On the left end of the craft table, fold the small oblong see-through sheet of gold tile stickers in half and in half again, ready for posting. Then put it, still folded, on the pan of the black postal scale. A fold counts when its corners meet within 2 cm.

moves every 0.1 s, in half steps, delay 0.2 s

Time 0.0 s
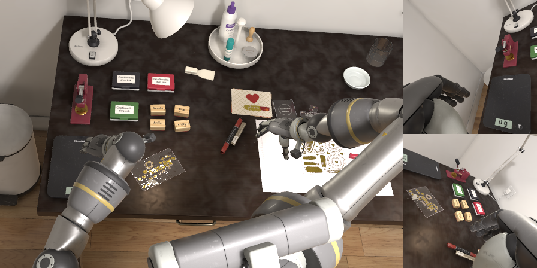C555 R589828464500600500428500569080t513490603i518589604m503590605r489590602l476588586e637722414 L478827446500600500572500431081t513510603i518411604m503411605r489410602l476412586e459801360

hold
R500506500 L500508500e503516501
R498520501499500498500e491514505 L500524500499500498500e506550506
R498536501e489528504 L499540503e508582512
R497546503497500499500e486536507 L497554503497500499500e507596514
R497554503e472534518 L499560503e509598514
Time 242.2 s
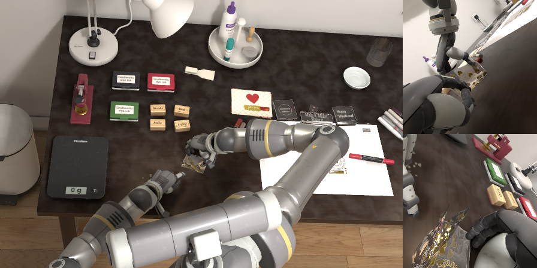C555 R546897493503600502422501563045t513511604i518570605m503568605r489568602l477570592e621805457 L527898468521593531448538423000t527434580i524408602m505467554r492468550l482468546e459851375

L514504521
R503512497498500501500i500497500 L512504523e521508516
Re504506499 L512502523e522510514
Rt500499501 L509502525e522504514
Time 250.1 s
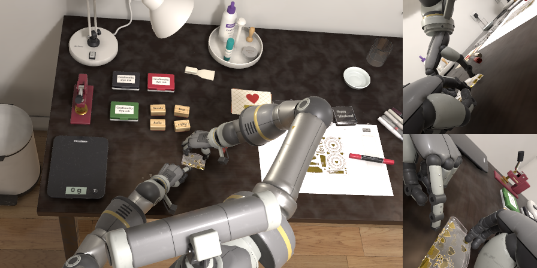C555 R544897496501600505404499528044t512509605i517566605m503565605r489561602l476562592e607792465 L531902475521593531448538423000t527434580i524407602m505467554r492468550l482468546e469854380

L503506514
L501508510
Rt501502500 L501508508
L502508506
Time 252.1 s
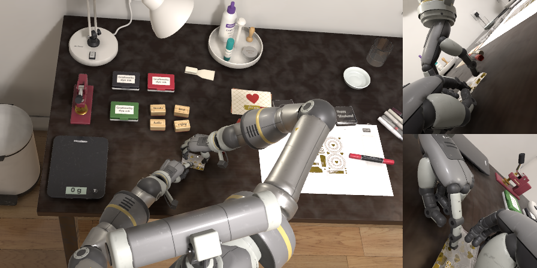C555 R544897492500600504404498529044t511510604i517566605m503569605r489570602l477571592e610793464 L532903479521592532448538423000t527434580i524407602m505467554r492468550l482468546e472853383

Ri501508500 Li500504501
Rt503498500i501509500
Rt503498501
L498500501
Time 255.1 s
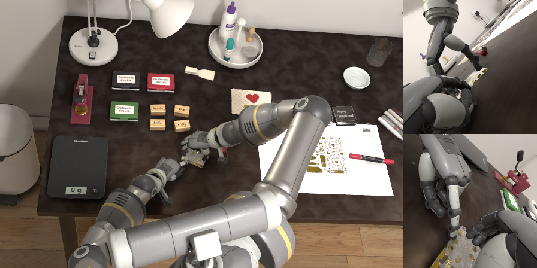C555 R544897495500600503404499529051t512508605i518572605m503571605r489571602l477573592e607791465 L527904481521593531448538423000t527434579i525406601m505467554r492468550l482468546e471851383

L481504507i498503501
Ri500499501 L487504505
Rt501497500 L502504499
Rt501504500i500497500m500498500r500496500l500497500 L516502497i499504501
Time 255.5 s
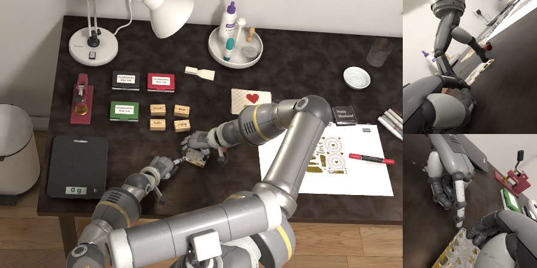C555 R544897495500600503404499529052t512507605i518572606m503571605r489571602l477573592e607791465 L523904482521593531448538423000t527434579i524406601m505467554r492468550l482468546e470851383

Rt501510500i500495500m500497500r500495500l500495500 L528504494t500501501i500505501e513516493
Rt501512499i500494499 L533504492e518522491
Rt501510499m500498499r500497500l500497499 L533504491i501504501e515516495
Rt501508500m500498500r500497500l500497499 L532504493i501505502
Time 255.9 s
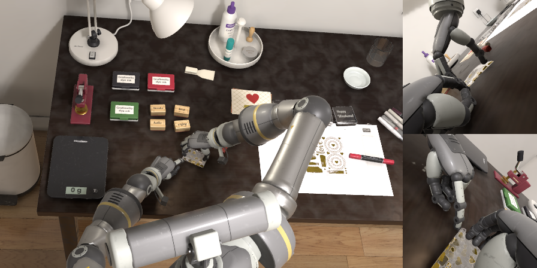C555 R544897495500600503404499529048t512509605i518570605m503569605r489567602l477568592e607791465 L528904481521592532448538423000t527434579i523408601m505467554r492468550l482468546e472853382

Rt501506500m500497500r500496500l500496500 L533504492
Rt501504500 L533506492
Rl500498500 L533506492
Rt502503500r500498500 L533506492
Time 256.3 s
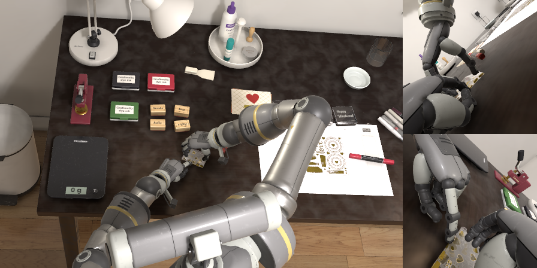C555 R544897495500600503404499529044t511510604i518567605m503567605r490563602l477565592e607791465 L533903479521592532449538423000t527435580i522409602m505467554r492468550l482468546e475856381

Rl500499500 L531508491i503503501
L527508493i504502501
Rt502503500 L520508495
L515506499i504502501
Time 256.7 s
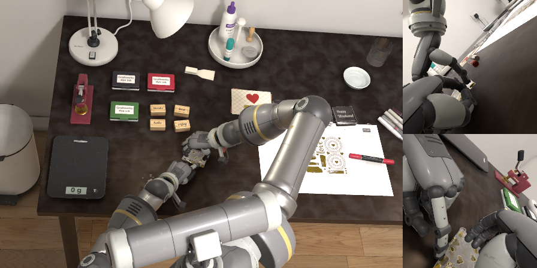C555 R544897495500600503404499529044t510509604i518566605m503566605r490561602l477563592e607791465 L539903478522592532449539423000t527435580i522410602m505467554r492468550l482468546e478859380

Ri500501500 L503504503i504501501
L491504505
L481502511i503500500
L474500516i501500500
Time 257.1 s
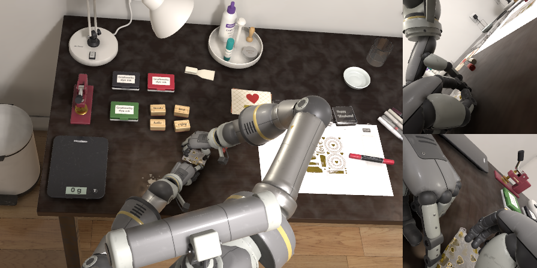C555 R544897495500600503404499529044t510509604i518566605m503566605r490561602l477563592e607791465 L540903477522592532449539423000t527435580i525409603m505467554r492468550l482468546e478859381

L472500516i499501500
L474500516i497501500
L482504510
L492506507i496500501
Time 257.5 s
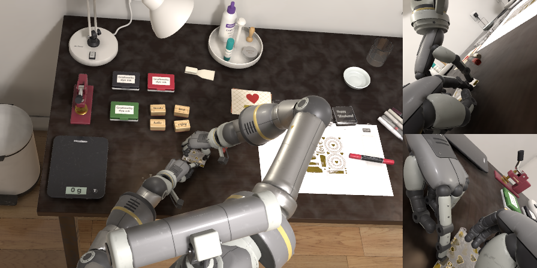C555 R544897495500600503404499529044t511510604i518566605m503566605r490561602l477563592e607791465 L535903480521593531448538423000t527435580i529408602m505467554r492468550l482468546e476855383

L498508505i496500501
L497506503
L499506503i495501500
L499506503498498501500
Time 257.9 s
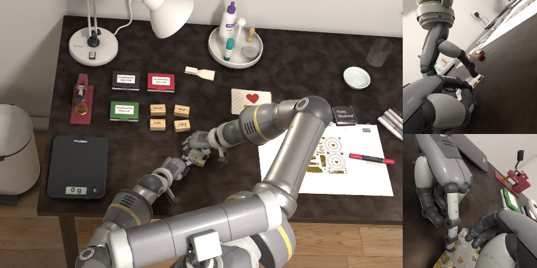C555 R544897495500600504404499529044t511510604i518567605m503566605r490561602l477563592e607791465 L533903481522592532448538424000t527435580i526407602m505467554r492468550l482468546e476854383

hold
Li496502501
L499504503
L499500503
L501496502i498503501
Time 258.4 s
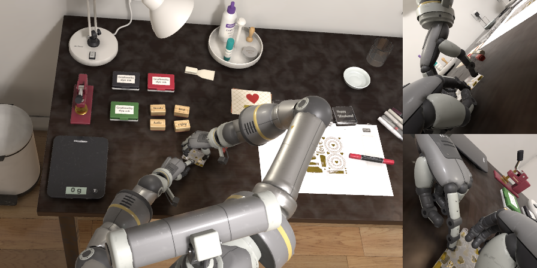C555 R544897495500600504404499529044t511510604i518567605m503566605r490561602l477563592e607791465 L533903481521592532448538423000t527435580i523406602m505467554r492468550l482468546e476854383

L501492502
L499488504i500502500
L502492512i502500500
L504496518i502498500
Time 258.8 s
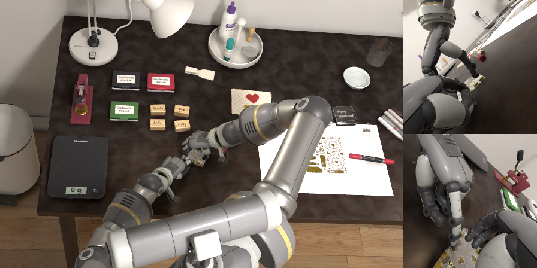C555 R544897495500600503404499529044t511510604i518567605m503566605r490561602l477563592e607791465 L533901482521593531449538423000t527435580i521410603m505467554r492468550l482468546e475854383

L505504515i502498500
L503510509
L501514504
L501512502e504496505
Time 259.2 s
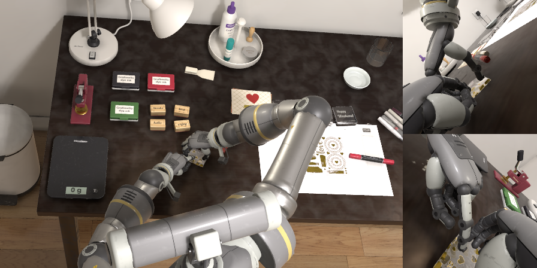C555 R544897495500600503404499529043t511510604i518567605m503566605r490561602l477563592e607791465 L534901484521593531448537423000t527435580i524408602m505467554r492468550l482468546e478852386

R504504499 L501510502
R504498499 Li500501500
R503492503
R503486508
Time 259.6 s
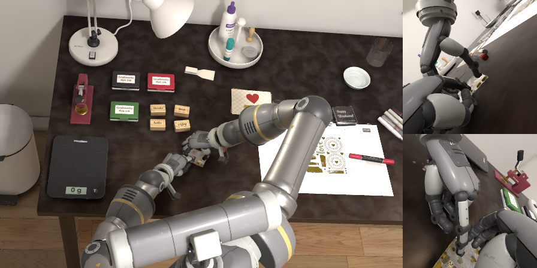C555 R545897495500600503404499529043t511511604i518567605m503566605r490561602l477563592e607791465 L534903485521592532449538423000t527435580i525406602m505467554r492468550l482468546e479852386

R505480513i500499500r500499500l500499500 Li499503500
R509478518t500497500i500502500m500504500r500508500l500508500
R511474524t500495500i500504500m500506500l501509500 Li499503501
R512472528m500505500r500508500 Li500503502
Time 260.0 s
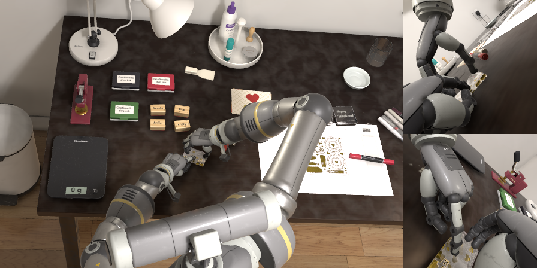C555 R546893498500600503404499529042t512512604i518567605m503566605r490562603l477564592e605786465 L534903485521593531449538423000t527435580i524406601m505467554r492468550l482468546e479852386

R514474527r500505500l500503500 Li500504502
R512478523l500502500
R508488516
Li500504502
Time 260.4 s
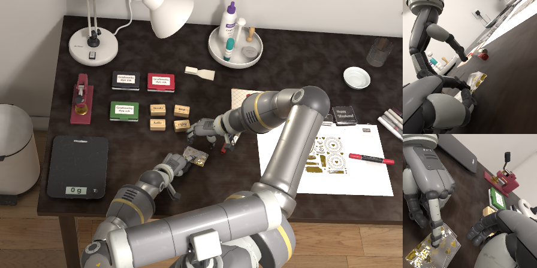C555 R548887503500600503404499529050t512507604i518570605m503571605r489570603l477572592e601780465 L534903485521592531449538423000t527435580i524406601m505467554r492468550l482468546e479852386

R500502500
Li499505502
hold
Rt500499501i499503501m500497499
Rt500494501i498509501m500485493r500488497l500495500
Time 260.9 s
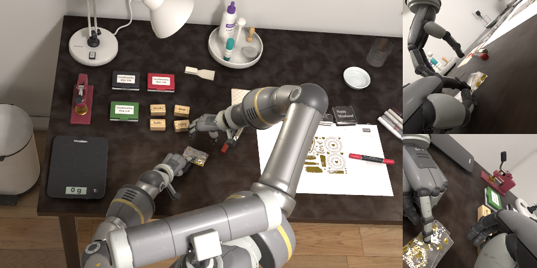C555 R549886504500600503404499529051t512507604i518571605m503571605r489571603l477573592e600779465 L534903485521592532449538423000t527435580i524407602m505467554r492468550l482468546e479852386

Rt501491501i497511501m501469476r501472485l503477497 Li500505502
Rt501489499i496514498m501472466r502465465l505461480
Rt501489498m502483468r502476461l504467463
Rt500491498r501491471l501485464 Li500506501
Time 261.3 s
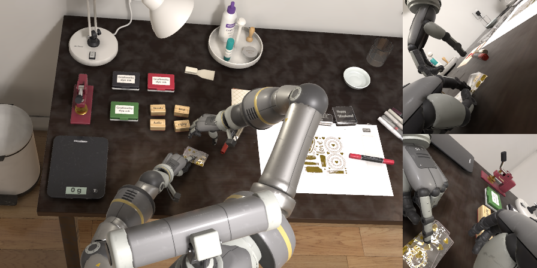C555 R549886504500600503404499529053t513497605i514585605m504539576r491537577l482539581e600779465 L534903485522592532449538423000t527435580i524407602m505467554r492468550l482468546e479852386

Rm501498492l501498481
Rm500500497l501501493
Rr500500498l500501497
Li499505502
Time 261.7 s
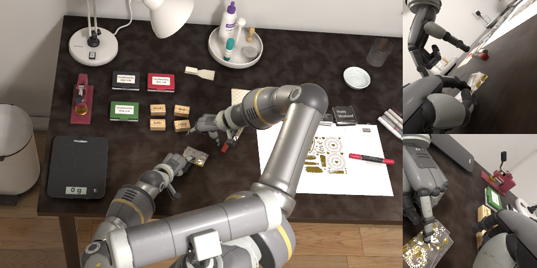C555 R549886504500600503404499529061t513489603i513589604m505537563r491533557l482532551e600779465 L534903485522592532449538423000t527435580i524408601m505467554r492468550l482468546e479852386

Rl500500499
hold
hold
hold
Li500506502
hold
hold
Li500505503
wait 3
Li499504501
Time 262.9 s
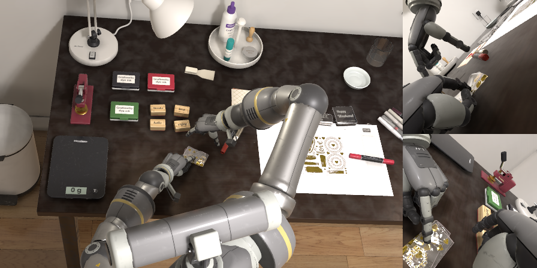C555 R549886504500600503404499529061t513489603i513589604m505537563r491533556l482532550e600779465 L534903485522592532449538423000t527435580i524408602m505467554r492468550l482468546e479852386

hold
hold
Li499506501
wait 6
Li500506502
hold
hold
Li500506503
hold
hold
hold
R501502502500502500500t500503501i500498501
R500504500499510498500
R500506500499516498500
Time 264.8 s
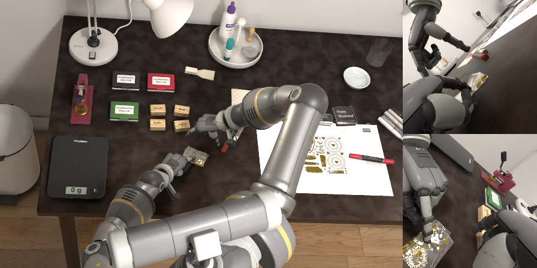C555 R549886504500600503404499529061t513489603i513589604m505537563r491533556l482532550e601779465 L534903485522592532449539423000t527435580i524408602m505467554r492468550l482468546e479852386

R500506500499518498500 L500504500i499505501
R498506501499518498500t500501501i500497501 L500502500
R498508501496512501500t500502500i500496501
R501510502492504503500t500507502i500491502m500500498r500501498l500501499 L500500500
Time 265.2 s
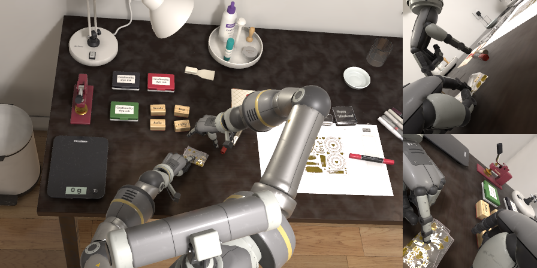C555 R549888504502600503408500540057t513492604i513587605m505537563r491533556l482532550e604781464 L534903485522592532449538423000t527435580i524408602m505467554r492468550l482468546e479852386

R501512502491500503500t500503500i500498500m500500499r500501500 L500498500
R499512503489500506500t500503500i499500500 L498498501
R501512502487500507500t500506501i500497501m500500499r500500499l501500499 L498498501i500502501
R501512502487500507500t500500499i500499500m500500501r500499500l501499501 L500496500
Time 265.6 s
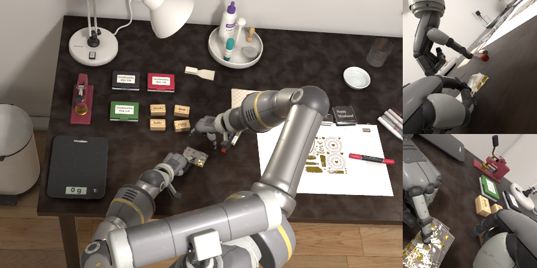C555 R549890504499600497410501543049t513497605i513580606m505537561r492534555l482533550e600782466 L534902485521593531449538423000t527435580i524410603m505467554r492468550l482468546e478852386

R500512500489500506500t500502499i500499499 L500496500i501500500
R500512500492500503500t500501499i500500499r500500501l500500501 L500496500
R500510500496500501500t500504500i500498498 L502496499i500499500
R499508498i500504499 L500496500i500499500
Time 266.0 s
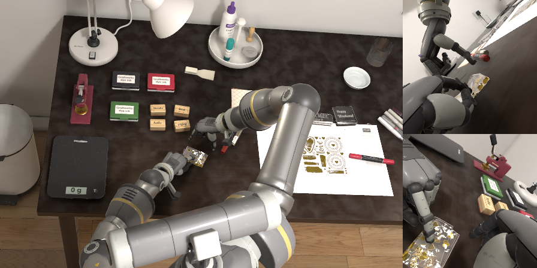C555 R549892504495599488410500543044t513500604i513577607m505537562r492533555l482532550e596784468 L534902485521593531449538423000t527435580i524411603m505467554r492468550l482468546e478851386

R499510498t500507501i500501500m500500498r500500498l500500499 L500496500i500499499
R499510498t500502500i500505499m500499500r500500499l501500500 L501496502i500499499
Rt500502500i500498499m500500501r500500501l501500500 L501498502
Ri500494499m500500501r500500501l500500501 Li500498500
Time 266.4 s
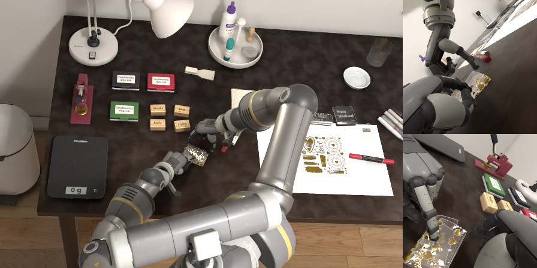C555 R548894504495599487410501543040t513505605i513579607m505537561r492534555l482533550e596785468 L534900485521593531449538423000t527435580i524409602m505467554r492468550l482468546e478851386

Li500499500
Rt500503500i500503500l500500499
Rt500508500i500497501m500500498r500500498l500500498
Rt500499500i500498500m500500499r500500499l501500500
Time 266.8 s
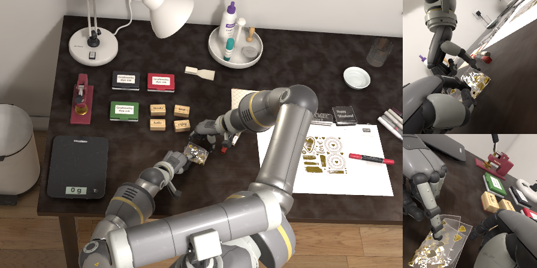C555 R548895504494599487410501543036t513506605i513574606m505537562r492534556l482533550e596786468 L534900485521593531449538423000t527435580i525407602m505467554r492468550l482468546e478851386

Rt499500500l500500501 L501500497
Rt500505499i500494499m500500499r500500499l500500499
Rt500511499i500490499m500500497r500500497l500500498
Rt500496500i500502500m500500501r500500501l500500501
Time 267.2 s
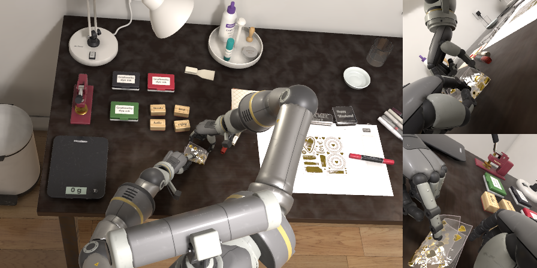C555 R548895504494599487410501543032t513510605i513572606m505537561r492534555l482533550e596786468 L534900485521593531449538423000t527435580i524407602m505467554r492468550l482468546e478851386

Rt500495500i500502500l500500501
Rt500491500i500506500r500500502
Rt500497500i500501500
R498502501500496500500t500496500i500503500
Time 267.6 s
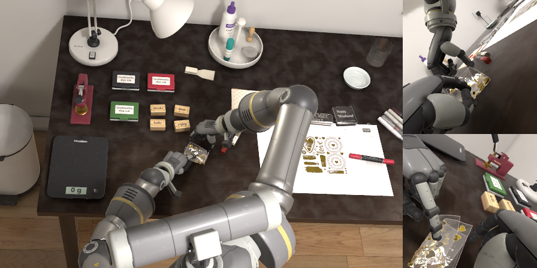C555 R548895504494599487410501543031t513509605i513570606m505537562r492534555l482533550e596786468 L534900485521593531449538423000t527435580i524407602m505467554r492468550l482468546e478851386

R496502499500492500500t500498500
R495504498500494500500 L500500500
R496506495
R498508494
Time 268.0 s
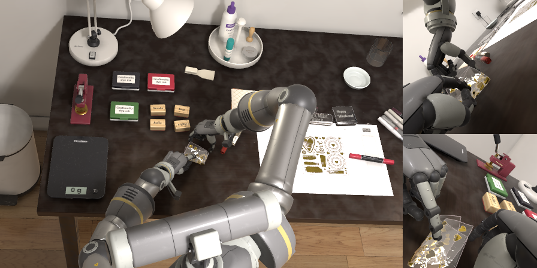C555 R548895503495599487408501540037t513505605i513573606m505537562r492534555l482533550e595786469 L534900485521593531449538423000t527435580i524407602m505467554r492468550l482468546e478851386

R498510494
R499512496
R499512498
R502510499
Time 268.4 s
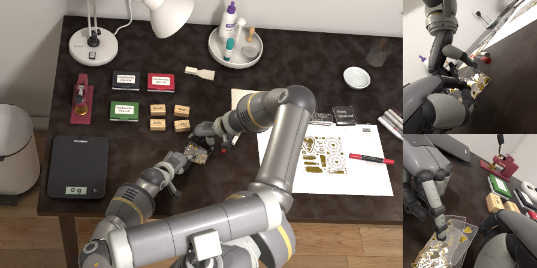C555 R547897502495599487408500540037t513505604i513573606m505537562r492534555l482533550e596788469 L534900485521593531449538423000t527435580i524407602m505467554r492468550l482468546e478851386

hold
L500498500
L499494498
Ri500501499 L497490497
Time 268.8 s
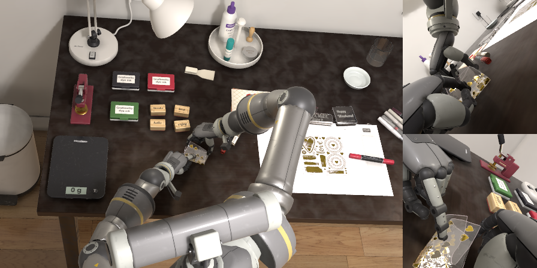C555 R547897502494599487408500540037t513505604i513573606m505537562r492534555l482533550e596788469 L534900484521593531449538423000t527435580i524407602m505467554r492468550l482468546e477851386

L497490497
L497490497
Ri500501500 L499488496
L496488495
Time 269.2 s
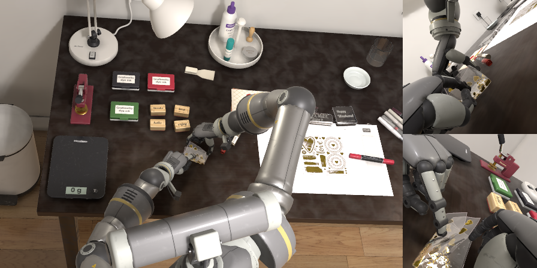C555 R547897503495599487408501540037t513505604i513573605m505537562r492534555l482533550e595788469 L534898483521593531449538423000t527435580i524408602m505467554r492468550l482468546e475851385

L496488495
Ri500501501 L495490491
L496492489
L494492489
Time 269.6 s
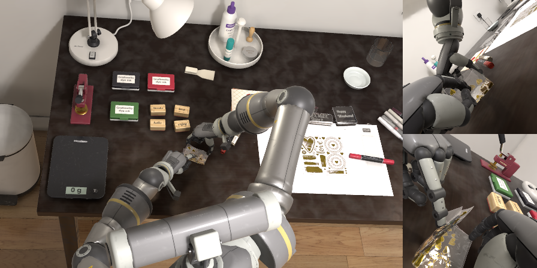C555 R547897503495599487408501540037t513505604i513573605m505537562r492534555l482533550e595788469 L533895482521593531449538423000t527435580i524408602m505467554r492468550l482468546e473852384

Ri499502500 L493492487
L493492486
L493494486
Rt500501501 L495498491
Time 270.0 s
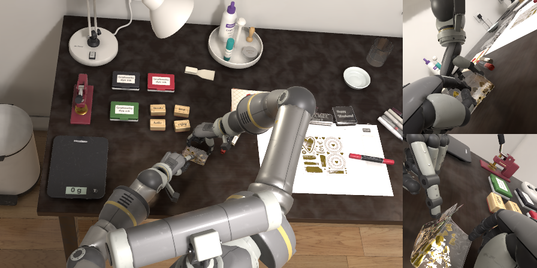C555 R547897502495599487408500540037t513505604i512573606m505537562r492534555l482533550e596788469 L531893478521593531449538423000t527435580i524408602m505467554r492468550l482468546e469853381

hold
hold
Rt500502500i500499500
Rt500507500i501493500m500500499r500500499l501500499
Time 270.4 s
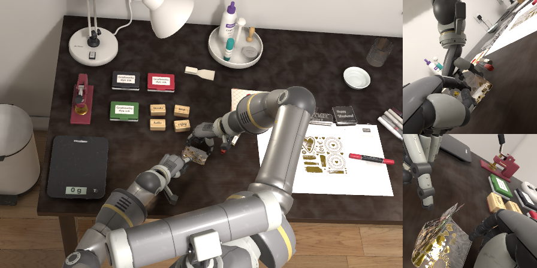C555 R547897503495599487408500540038t513505605i512575605m505537562r492534555l482533550e595788469 L531893477521593531449538423000t527435580i524408602m505467554r492468550l482468546e468853380

Rt500512500i501488500m500500497r500500497l501500498
Ri501487500 L501500502
Rt500511499i501491499m500500497l501500498
Rm500500497r500500498l500500498
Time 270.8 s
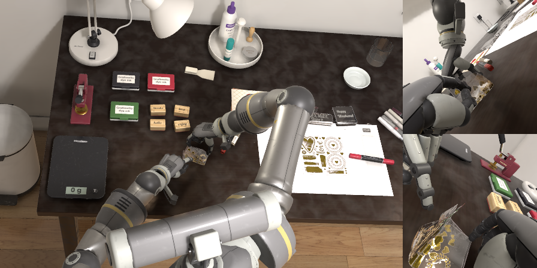C555 R547897503495599487408501540033t513507605i513569606m505537560r492534553l482533548e595788469 L531893477521593531449538423000t527435580i524408602m505467554r492468550l482468546e468853380

Rt500507499r500500498
Ri500499500m500500498l500500498
Rt500505500r500501499l500501499
Rt500504500i500500501m500501500l500501500 L501496502
Rt499500500i500504500m500500502r500500501l500500501 L501484504
